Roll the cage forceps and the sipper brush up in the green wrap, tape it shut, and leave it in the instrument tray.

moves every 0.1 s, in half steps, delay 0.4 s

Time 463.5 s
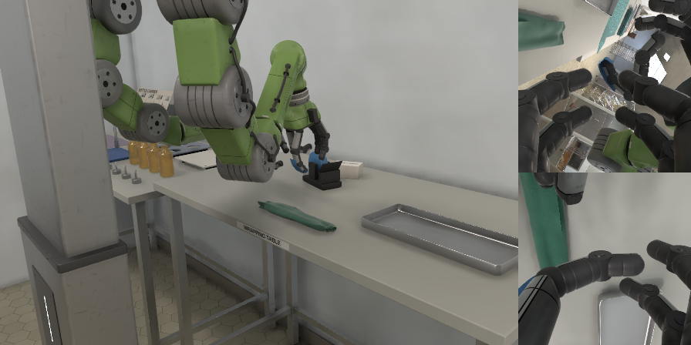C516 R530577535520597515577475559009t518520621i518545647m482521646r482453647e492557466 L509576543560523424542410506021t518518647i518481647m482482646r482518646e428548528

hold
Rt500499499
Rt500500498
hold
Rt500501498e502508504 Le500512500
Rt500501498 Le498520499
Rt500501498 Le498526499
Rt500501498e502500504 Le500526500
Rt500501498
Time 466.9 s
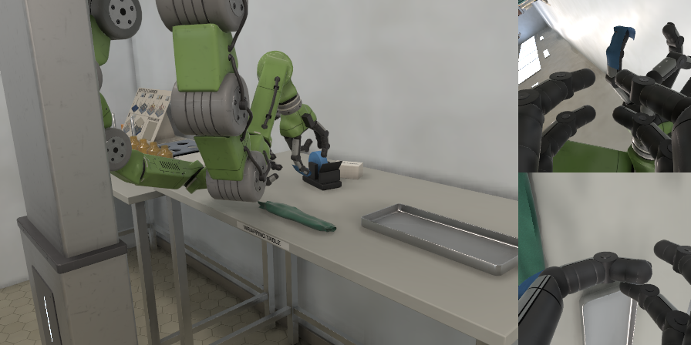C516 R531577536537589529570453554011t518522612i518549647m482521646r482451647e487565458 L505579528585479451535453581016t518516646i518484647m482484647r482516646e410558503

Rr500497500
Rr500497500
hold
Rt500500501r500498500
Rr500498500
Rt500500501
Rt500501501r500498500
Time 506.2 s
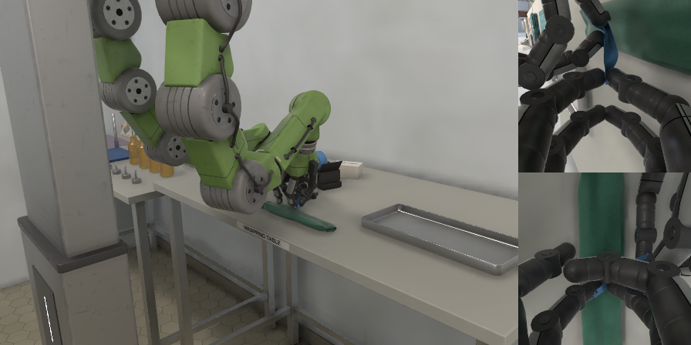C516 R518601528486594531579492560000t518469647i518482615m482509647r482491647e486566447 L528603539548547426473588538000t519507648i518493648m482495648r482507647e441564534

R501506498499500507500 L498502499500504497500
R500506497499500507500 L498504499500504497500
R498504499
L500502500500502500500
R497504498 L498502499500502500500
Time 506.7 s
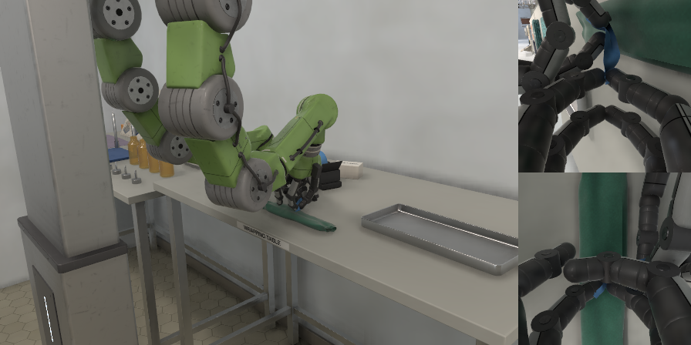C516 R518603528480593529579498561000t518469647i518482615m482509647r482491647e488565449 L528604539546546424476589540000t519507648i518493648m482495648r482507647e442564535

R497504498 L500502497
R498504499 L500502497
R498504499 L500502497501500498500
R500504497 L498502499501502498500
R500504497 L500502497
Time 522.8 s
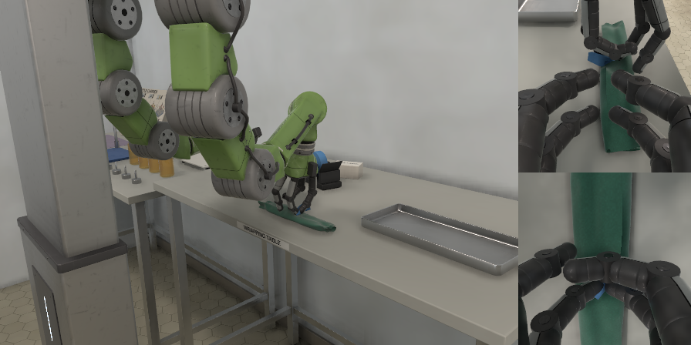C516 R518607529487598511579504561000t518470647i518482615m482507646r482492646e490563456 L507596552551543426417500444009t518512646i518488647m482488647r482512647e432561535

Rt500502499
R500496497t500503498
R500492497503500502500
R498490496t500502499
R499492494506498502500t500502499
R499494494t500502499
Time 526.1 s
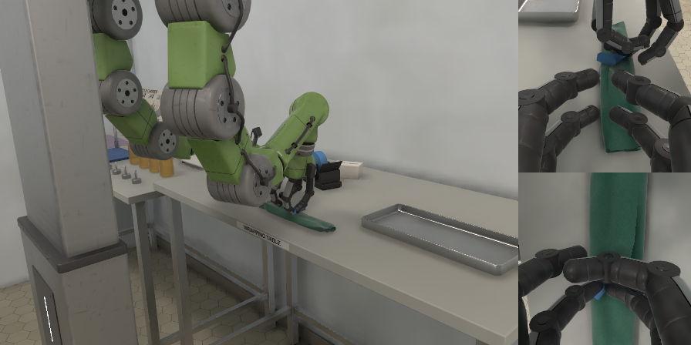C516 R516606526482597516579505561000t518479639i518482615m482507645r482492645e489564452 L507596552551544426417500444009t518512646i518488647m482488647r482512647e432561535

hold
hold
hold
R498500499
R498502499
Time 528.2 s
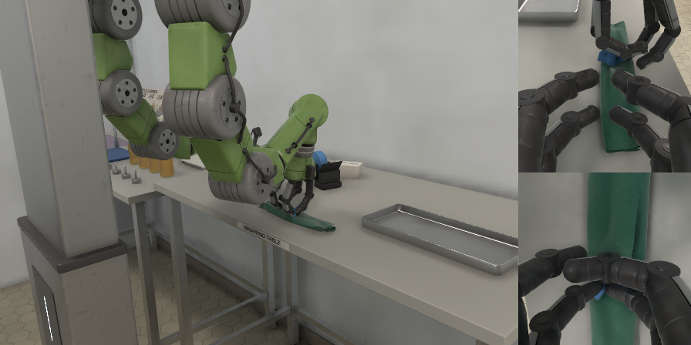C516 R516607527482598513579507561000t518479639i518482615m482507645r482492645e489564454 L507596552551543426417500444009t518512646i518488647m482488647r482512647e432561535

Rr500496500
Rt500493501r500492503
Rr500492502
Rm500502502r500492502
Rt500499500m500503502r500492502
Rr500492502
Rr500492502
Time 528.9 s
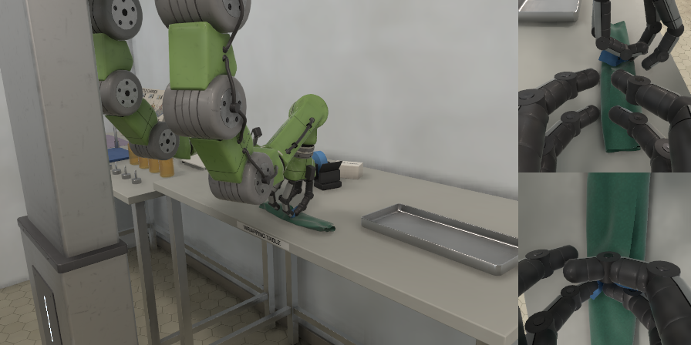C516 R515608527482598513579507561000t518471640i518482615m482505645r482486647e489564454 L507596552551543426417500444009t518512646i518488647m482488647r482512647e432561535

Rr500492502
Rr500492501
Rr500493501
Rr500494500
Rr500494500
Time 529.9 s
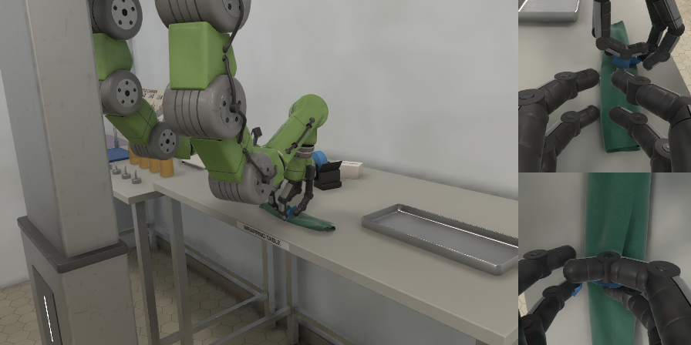C516 R515607527482598513579507561000t518470640i518482615m482505645r482468650e489564454 L507596552551543426417500444009t518512646i518488647m482488647r482512647e432561535

Rr500495499
Rr500494499
Rr500493499
Rt500501499r500493499
Rr500493499
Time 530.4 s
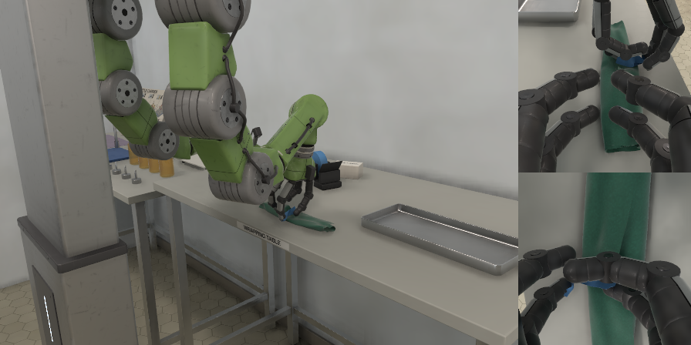C516 R515607527482598513579507561000t518470640i518482615m482505645r482459649e489564454 L507596552551543426417500444009t518512646i518488647m482488647r482512647e432561535

Rr500493499
Rr500494499
hold
Rt500501499
hold
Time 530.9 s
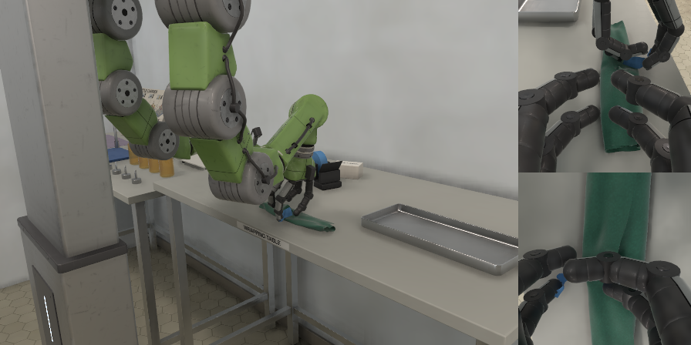C516 R515607527482598513579507561000t518471639i518482615m482505645r482451648e489564454 L507596552551543426417500444009t518512646i518488647m482488647r482512647e432561535

hold
R500496500498500499500 L498498503493496505500
R500490500497500498500 L494498511485490516500
R502486501495500496500 L489500517478486521500
R500486500495500496500 L489500517477486523500
R500486500494500495500 L489500517477486523500
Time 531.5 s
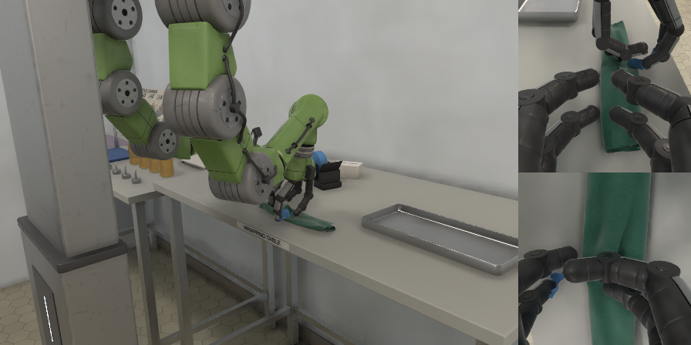C516 R515607527482598512579507561000t518472638i518482615m482506645r482446647e489564454 L507596552551543426418499443009t518512646i518488647m482488647r482512647e432561535

R501486498494500495500 L490500515477486523500
R501486498494500498500 L492502514477484523500
R503488500495500496500 L492502514477484523500
R502488501495500496500 L492500514478486521500
R502486501494500495500 L492500514478486521500
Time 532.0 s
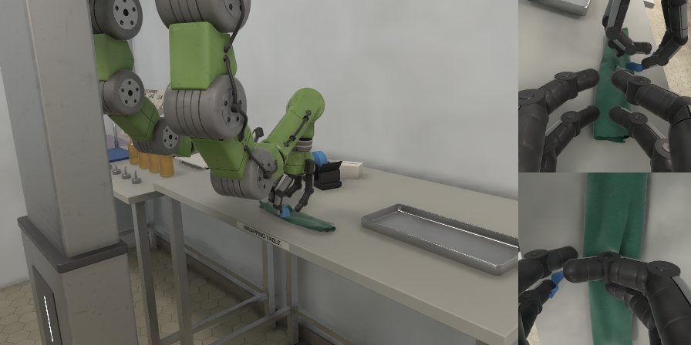C516 R516604527485599508579507561000t518472638i518482615m482508646r482446647e490562456 L505596557552539424427474437009t518512646i518488647m482488647r482512647e433559538

R500486500494498495500 L493500512477486523500
R500486500495498496500 L493500509477484523500
R500488500494500495500 L494500511480486522500
R502488501491500493500 L494502511480488522500
R502490501487498490500 L496500512479490524500
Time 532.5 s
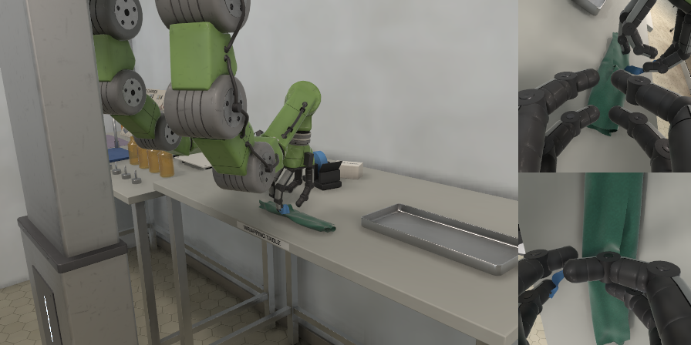C516 R517601528489599502579507561000t518472638i518482615m482508646r482446647e491560459 L503596561555533424445445437009t518512646i518488647m482488647r482512647e433556542

R502490501487498490500 L495502509477492523500
R504488501487500490500 L495502509478492521500
R504488501489500491500 L495504509478490521500
R506490499489500491500e499470517 L495504509480490522500e503496510
R504490498487498490500 L494502508479490524500
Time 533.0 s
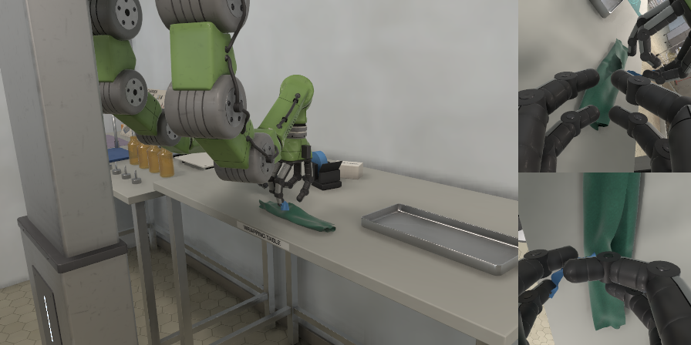C516 R517599528495600495579507561000t518472638i518482615m482508646r482446647e491557462 L502597564557530424463426444009t518512646i518488647m482488647r482512647e434555545

R504490498487498490500 L495502506478490521500
R506490499487498490500 L496504505478490521500
R507490501489500491500 L498504506480490522500
R509490502489500491500 L495504506479490524500
R507492501487498490500 L495504506477490523500
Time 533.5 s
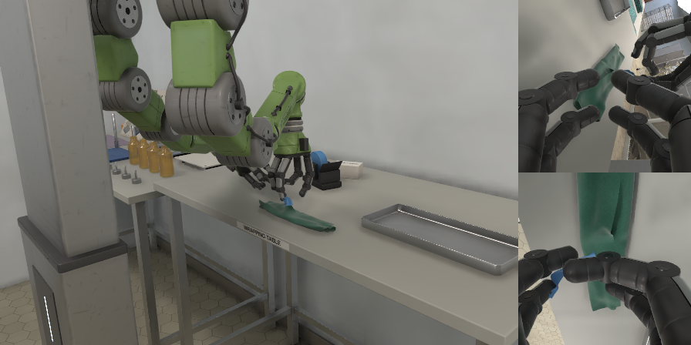C516 R519596528504598483579508561000t518472638i518482615m482508646r482446647e491549468 L501598567558525423486410459009t518512646i518488647m482488647r482512647e435552550

R506492499489498489500 L496502505478492521500
R504494498493498492500 L496502502485494516500
R502496497497500498500
hold
hold
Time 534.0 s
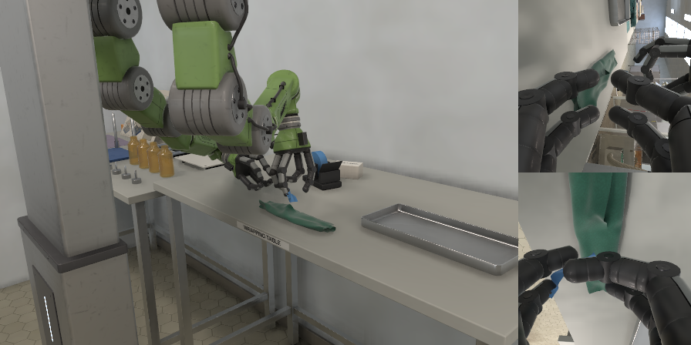C516 R521594529511596473579508561000t518472638i518482615m482508646r482446647e491545472 L500599569560522423505403476009t518512646i518488647m482488647r482512647e435551553

hold
hold
hold
L501498496
hold
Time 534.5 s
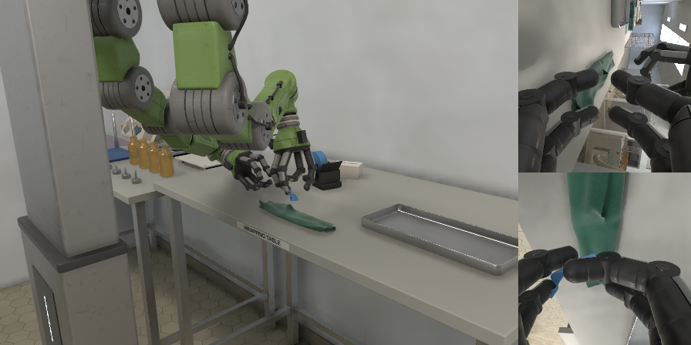C516 R522594529513595471579507561000t518472638i518482615m482508646r482446647e491544473 L500599570560522423510402481009t518512646i518488647m482488647r482512647e436550555

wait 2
Rt500485504i500504506m500504500
Rt500488504
Rt500487503i500505505m500505501
Rt500490502i500505505m500506501
Rt500490502i500505505m500506501
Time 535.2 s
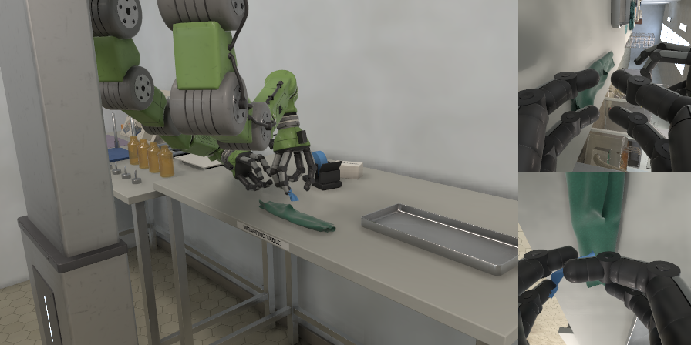C516 R522594529513595471579507561000t518469639i518482616m482508646r482446647e491544473 L500599569560522423510402481009t518512646i518488647m482488647r482512647e436550555

Rt500491502i500505505m500506501
Rt500494502i500506505m500506501
Rt500497502i500506505m500506501
Rt500500502i500506505m500506501
Rt500499501i500506504m500506500
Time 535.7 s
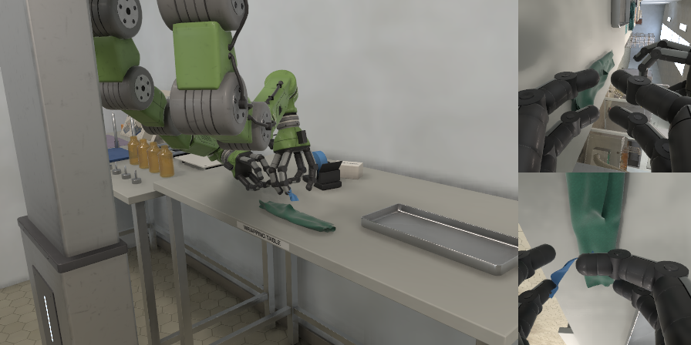C516 R522594529513595471579507561022t518451644i518489624m482516647r482446647e491544473 L500599570560522423510402481009t518512646i518488647m482488647r482512647e436550555

Rt500497501i500506504m500505500
Rt500496500i500506504m500505500
Rt500496500i500507504m500506500
Rt500496500i500507504m500506500
Ri500507504m500506500e500490497
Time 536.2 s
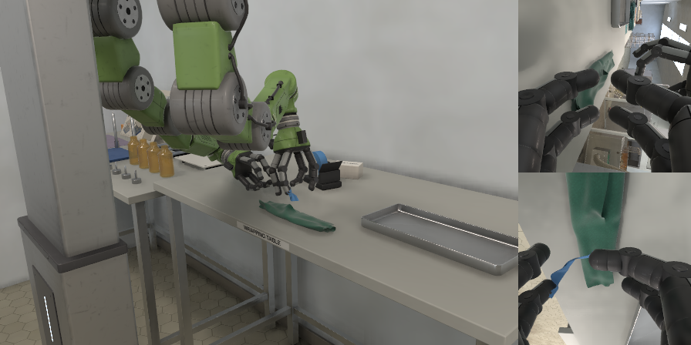C516 R522594529513595471579507561037t518445647i518498632m482525648r482446647e491544473 L500599570560522423510402481009t518512646i518488647m482488647r482512647e436550555

R499498494t500497500i500507503m500506500
Rt500497500i500507503m500506500
Rt500497500i500507503m500506500e500492500 Le502502501
Rt500497500i500507503m500506499
Rt500497500i500507503m500506499
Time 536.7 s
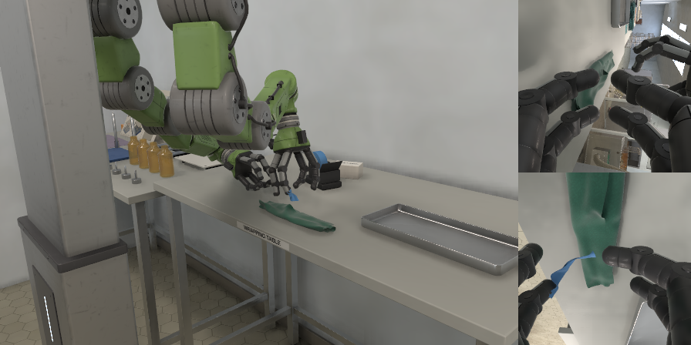C516 R522594529513595471579507561051t518440647i518507637m482532648r482446647e491544473 L500599570560522423510402481009t518512646i518488647m482488647r482512647e436550555

Rt500497500i500508502m500506499
Rt500497500i500508502m500506499
R500498497501500498500t500496500i500508502m500506499 L501496496504502495500t500505501i500495500m500495500r500505500e499512494
R500494497502500497500t500496500i500508502m500506499 L503494492512504484500t500507501i500493500m500493500r500507500
R498492496504500498500t500496500i500508502 L504490488520508475500t500506500
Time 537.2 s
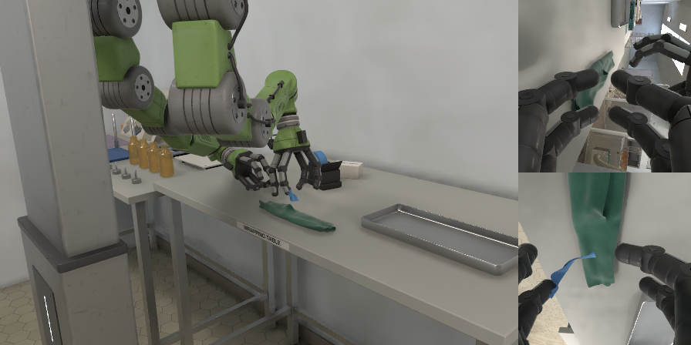C516 R522594528513595471579507561066t518435647i518518642m482541648r482446647e490542473 L500599570560522423510402481009t518512646i518488647m482488647r482512647e436550554

R498490496505500497500t500495499i500508502m500502500 L507488488524510470500m500496500r500504500
R498494493505500497500t500494498i500508501 L507488485524510470500
R498492496505500497500t500494498i500508501e496498492 L507490485524510470500
R498492496504500498500t500495498i500508501 L507490485524510470500
R500492497504500498500t500496499i500508501 L506490487522510469500
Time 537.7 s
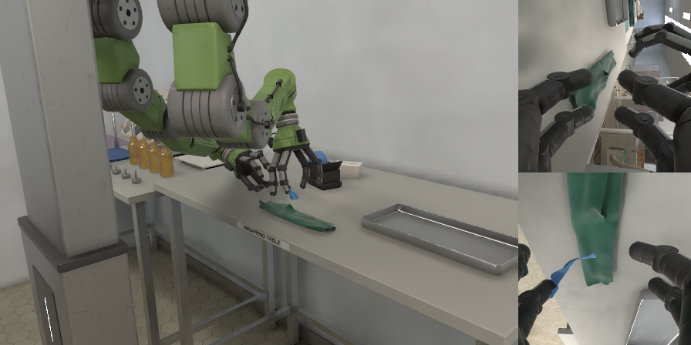C516 R522593528515595473579504561086t518428647i518531645m482549647r482446647e490543471 L501598568560522423495405469022t518519647i518481647m482482647r482518647e435553552

R500494497505500497500t500496499i500508500 L506490487522510469500
R500492497505500497500t500497499i500508500 L506490487524510470500
R498492496505500497500t500496498i500508500 L507490485524510470500
R498492496505500497500t500495498i500508500 L507490485524510470500
R498494496505500497500t500496498i500508499 L507490485524510470500
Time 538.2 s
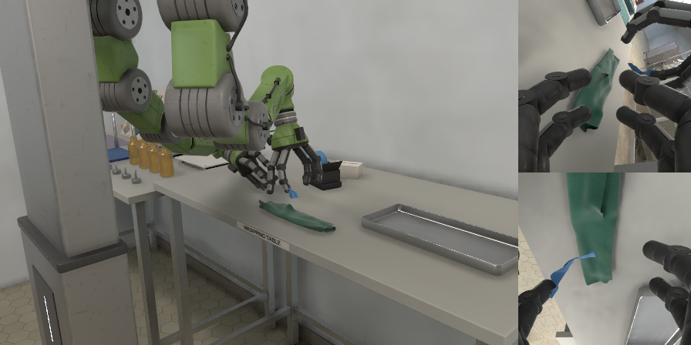C516 R521591528517596477579501561105t518421644i518541646m482549647r482446647e489543469 L503596565559522422470416454022t518519646i518481647m482481647r482519647e435554549

R498492496505500497500t500496498i500508499 L507492485524510470500
R498494496t500497498i500507499 L507492485522510469500
R498494496504500498500t500498499i500505500 L507492485522510469500
R498496496505500497500i500504500 L507492485524510470500
R501496496505500497500i500503500 L507494485524510470500
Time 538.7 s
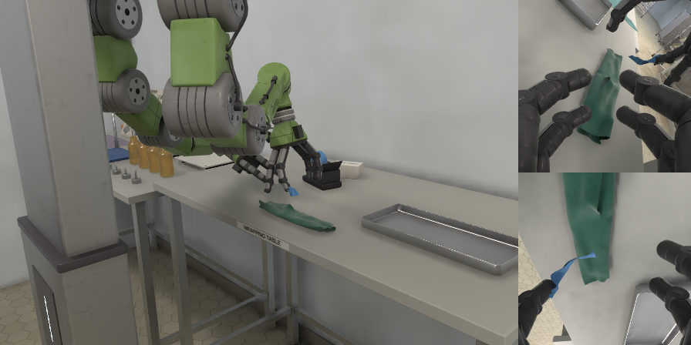C516 R521589528521596482579495561124t518414641i518554646m482549647r482446647e488545466 L505594562558523421443442442022t518519646i518481647m482481647r482519647e435556545

R501498496505500497500i500503500 L506494482524510470500
R499498494505500497500i500503500 L506496482524510470500
R497498495504500495500t500501500 L508496483524510470500
R498496496504500495500i500503500 L507498485524510470500
R500498497504500498500 L505498484522510469500
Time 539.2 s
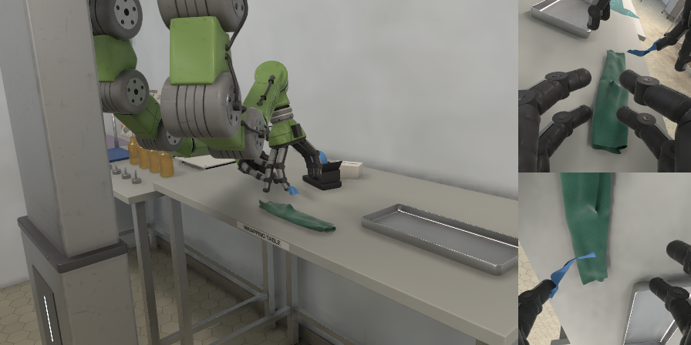C516 R521588528523596486579490560126t518412640i518560646m482549647r482446647e487546464 L506593558557523421426472439022t518519646i518481647m482481647r482519647e434558543

Rt500501500i500503500 L505498484521508470500
L506498482519508472500e499514489
Ri500503500 L506500482520508475500
Rt500501501 L506500482520510475500
Rt500501501i500503500 L506498482520510475500
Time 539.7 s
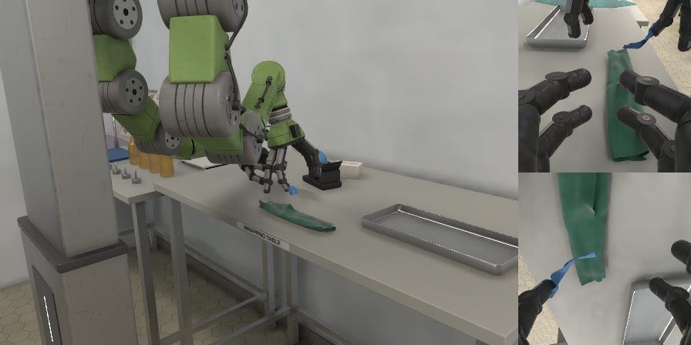C516 R521588528525596489579486560126t518413640i518564646m482549647r482446647e486548463 L508592555556524421418502443022t518519646i518481647m482481647r482519647e434560540

Ri500503500 L506498482518510474500
Rt500499500 L506498482518508474500
Ri500503500 L506498482519508472500
Rt500499499i500503499 L506498479521508473500
Ri500503499 L506498482521510473500
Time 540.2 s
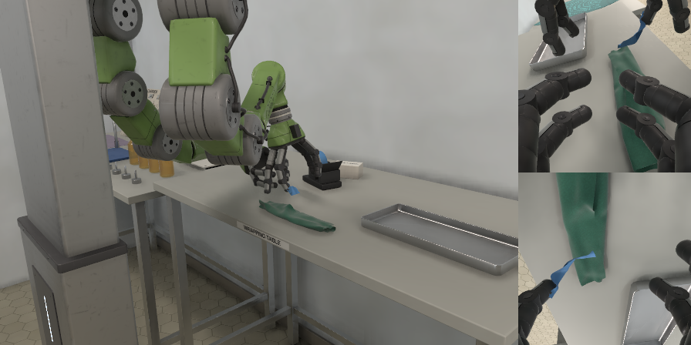C516 R521588528525596489579486560126t518414641i518568646m482549647r482446647e486548462 L510593551556525421418531452022t518519646i518481647m482481647r482519647e433562537

Ri500503499 L506498482518510474500
L506498482518508474500
Ri500502500 L506500479518508474500
Ri500502500 L506500479521510473500
Rt500501501i500502500 L506500479521510473500
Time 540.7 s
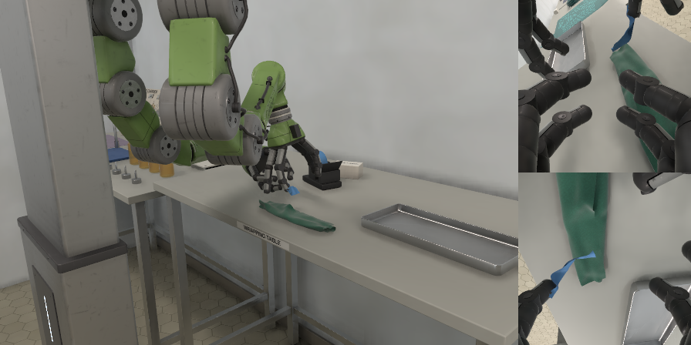C516 R521588528525596489579486560126t518413641i518573645m482549647r482446647e486548463 L511593547555526421425557466022t518519646i518481647m482481647r482519647e433564535

Ri500503500 L506500479521508473500
Ri500503499 L505500478518508474500
Rt500499500i500504499 L505498478518508474500
Rt500499500i500504499 L505500478518510474500
Ri500504499 L506500479521510473500
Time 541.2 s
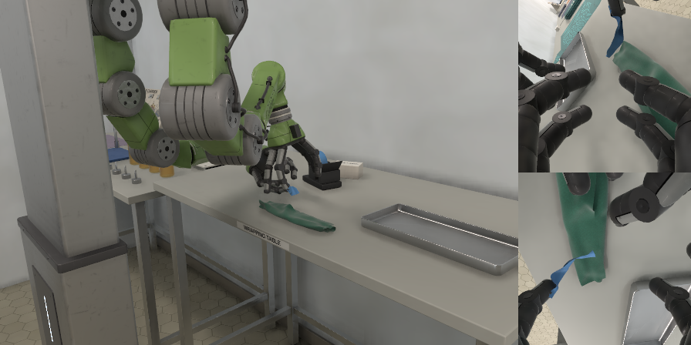C516 R521588528525596489579486560126t518414641i518576645m482549647r482446647e486548463 L513593543555526421439578484022t518519646i518481647m482481647r482519647e432565532

Ri500504498 L506500479521508473500
L505498481517506478500
L501500488510504487500
L499498494
hold
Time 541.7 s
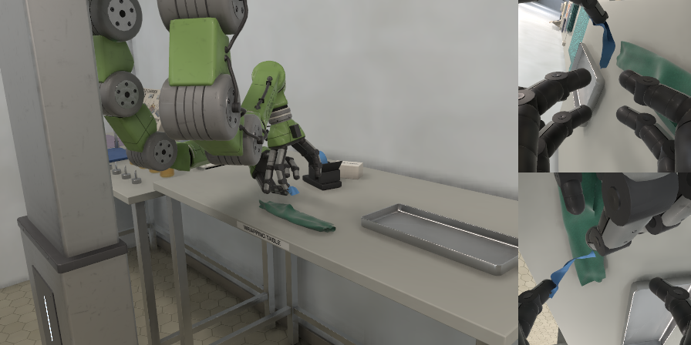C516 R521588528525596489579486560126t518413641i518583643m482549647r482446647e486548463 L515593538555527421459591503022t518519646i518481647m482481647r482519647e431566529

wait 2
L502500494
L505500491
L506502489
L506502489
L506502489
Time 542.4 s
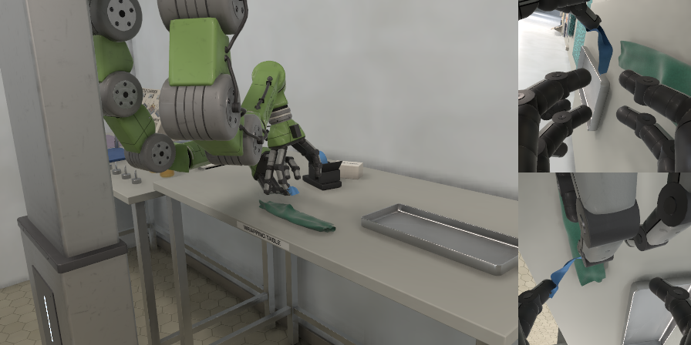C516 R521588528525596489579486560126t518413641i518585642m482549647r482446647e486548463 L516593536555527421466594509022t518519646i518481647m482481647r482519647e430567528

L504500488
L504502488
L507502488
L507502488
L506502487
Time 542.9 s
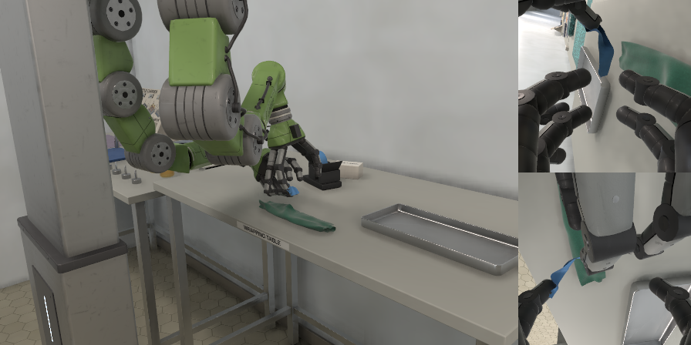C516 R521588528525596489579486560126t518413641i518585642m482549647r482446647e486548463 L517594534555527421466594509022t518519646i518481647m482481647r482519647e431567527

L504504488
L506502489
L505502491
hold
hold
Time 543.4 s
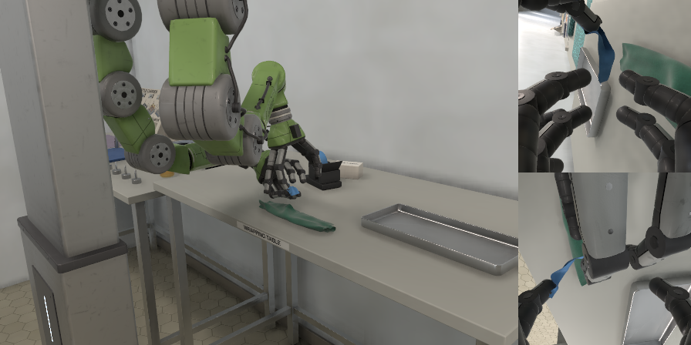C516 R521588528525596489579486560126t518413641i518585642m482549647r482446647e486548463 L519595531555527421466594509022t518519646i518481647m482481647r482519647e430567526

L500498497
hold
Lt500499500i500502500m500502500r500498500
Lt500496500i500505500m500505500r500495500
Li500505500m500505500r500495500
Lt500496500i500505500m500506500r500494500
Lt500496500i500506500m500506500r500494500
Lt500496500i500505500m500506500r500494500
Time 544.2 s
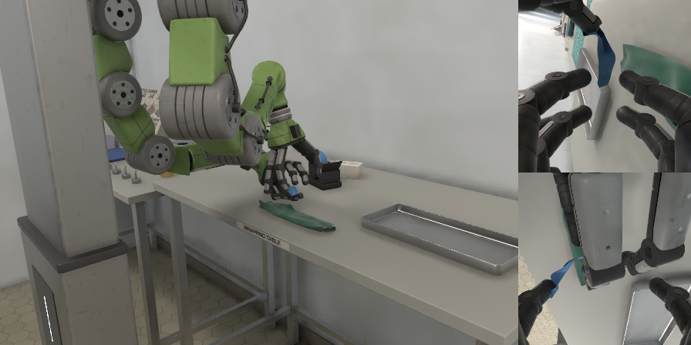C516 R521588528525596489579486560126t518413641i518585642m482549647r482446647e486548463 L520595530555527421466594509022t518519646i518481647m482481647r482519647e430567526

Lt500496501i500506500m500506500r500494500
Lt500496501i500506500m500506500r500494500
Lt500495500i500506500m500506500r500494500
Lt500494499i500506499m500506499r500494499
Lt500494499i500506499m500507499r500493499
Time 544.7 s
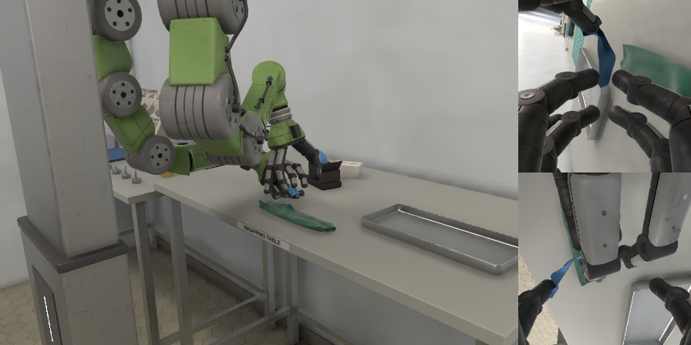C516 R521588528525596489579486560126t518413641i518585642m482549647r482446647e486548463 L520595530555527421466594509008t518513646i518489647m482489647r482511647e430567526

Lt500493499
Lt500494497i500508496m500508496r500492496
Lt500488494i500517492m500517491r500483491
Lt500483492i500524488m500524487r500476487
Lt500482492i500525487m500525487r500475487
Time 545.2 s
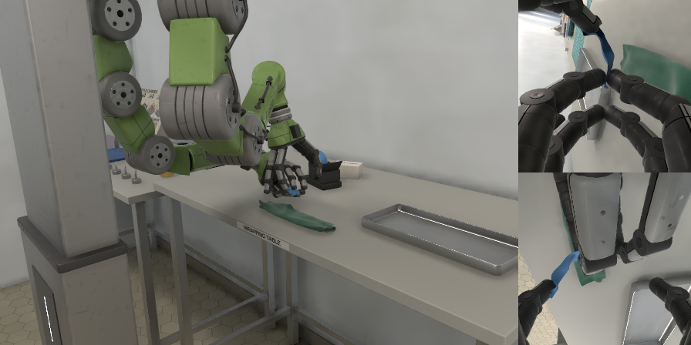C516 R521588528525596489579486560126t518413641i518585642m482549647r482446647e486548463 L520595530555527421466594509000t518508648i518493648m482494648r482506648e430567526

Lt500482491
Lt500483491
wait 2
R500500500 L500500497
R500504500503500500500 L501502498501502498500
R503506500 L504504501504504498500
R503508500503498502500 L506506502505504497500
R504510501503498502500 L507506501507504498500
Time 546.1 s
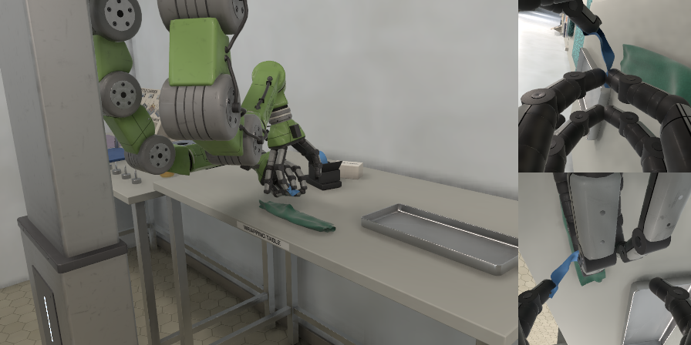C516 R521588528525596489579486560126t518413641i518585642m482549647r482446647e486548463 L520595530555527421466594509000t518507648i518493648m482495648r482505648e430567526

R503510502503500502500 L506506499507504498500
R503508502503500502500 L504506501507504498500
R503508502505498504500e502500497 L504506501504504498500
R503510500 L507506501507504498500
R504510498504500501500 L507506501507504498500
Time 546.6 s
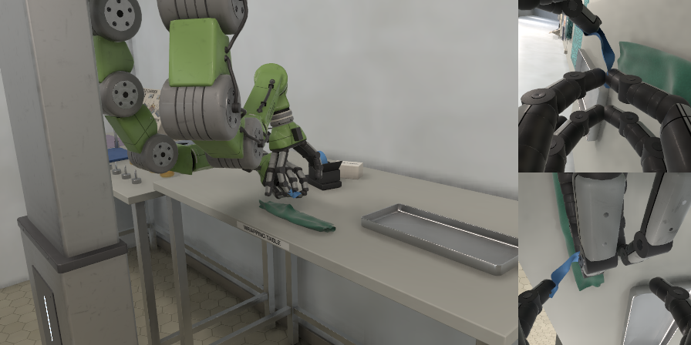C516 R522590528524597491579486560126t518413641i518585642m482549647r482446647e486550462 L521597530553529421468594513000t518507648i518493648m482495648r482505648e432567527

R506510499504500501500 L507506501507504498500
R504508501505500504500 L506504502507504498500
R503508502 L506506502507504498500
R503508502503498502500 L507508501505504497500
R504510501504498501500 L507506501505504497500
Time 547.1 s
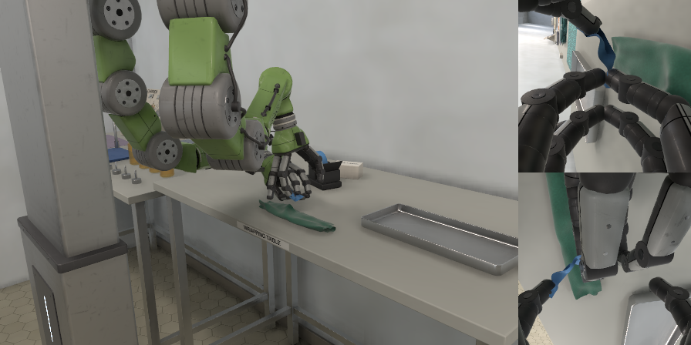C516 R523593529522597494578486560126t518413641i518585642m482549647r482446647e487551461 L523599531551532420471594519000t518507648i518493648m482495648r482505648e435566529

R503510500505500504500 L506506499507504498500
R504508501505500504500 L506506499507504498500
R504508501 L506506499507504498500
R504508501504498501500 L506506502507504498500
R503510500 L506506502506504499500
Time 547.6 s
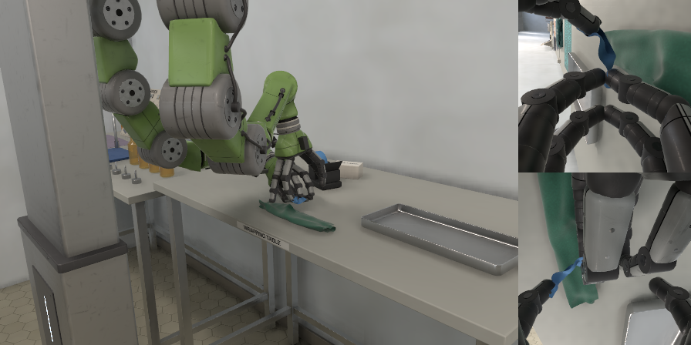C516 R524596530520598497578486561126t518413641i518585642m482549647r482446647e488553461 L525600532549534420474593524000t518507648i518493648m482495648r482505648e438565531

R503510500503500502500 L506504502504504498500
R502508501503500502500 L504504501504504498500
R503506500503500502500 L503506500504502498500
L501502498504502498500
L500500497503500500500
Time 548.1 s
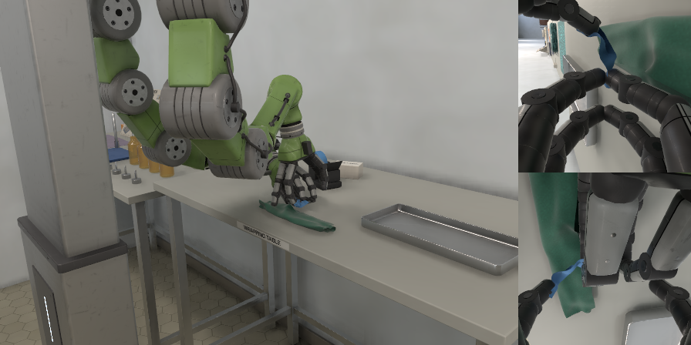C516 R525598531518598500578486561126t518413641i518585642m482549647r482446647e488555460 L527603532546538420477592530000t518507648i518494648m482495648r482505648e440564533

hold
hold
R498500499r500495500
Rr500497500
Rr500491498
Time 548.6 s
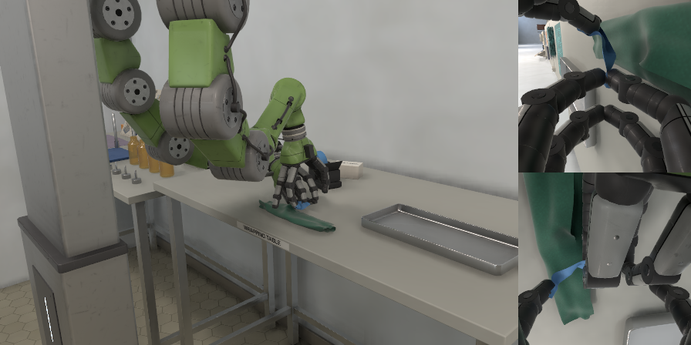C516 R526600531516599502578486560126t518413641i518585642m482549647r482446647e488555460 L527604533545540420478592533000t518507648i518494648m482495648r482505648e441564534

Rr500491498
Rr500491498
Rr500492498
Rr500492498
Rr500493498
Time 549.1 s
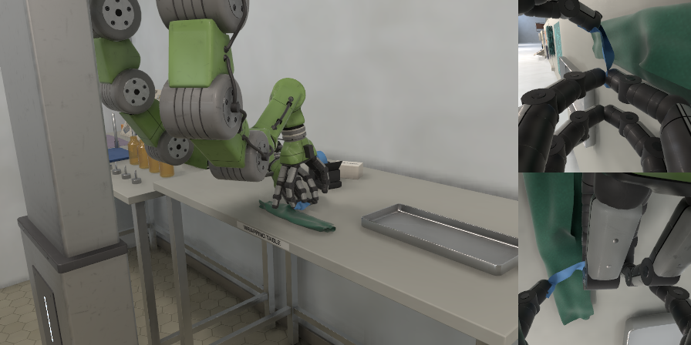C516 R526600531516599502578486560126t518413641i518585642m482549647r482441646e488555460 L527604533545540420478592533000t518507648i518494648m482495648r482505648e441564533

Rr500494499
hold
Rr500496499
Rr500496499
Rr500496499
